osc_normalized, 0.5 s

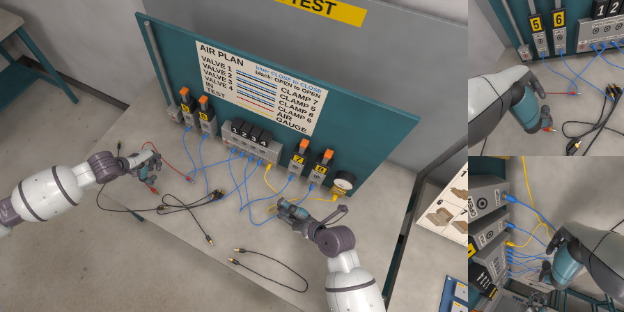R 834 -20 936, 20 98 -3, 0 -4 -100, 8, tips 24 38 133, 26 79 136, 9 54 93. L 724 444 897, -1 -32 -95, -94 -31 11, 8, tips 24 -38 133, 26 -79 136, 9 -54 93. Base. Camera 469 -84 1949, 40 25 -88, 49 -87 -3

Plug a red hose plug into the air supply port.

[0.000, 0.000, 0.000, 0.000, 0.000, 0.000, 0.85, 0.000, 0.000, 0.000, 0.000, 0.000, 0.000, 0.000, 0.000, 0.000, -0.180, 0.174, -0.245, 0.012, -0.149, -0.424, 0.86, 0.000, 0.000, 0.000, 0.000, 0.000, 0.000, 0.000, 0.000, 0.000, 0.000, 0.000, 0.000]
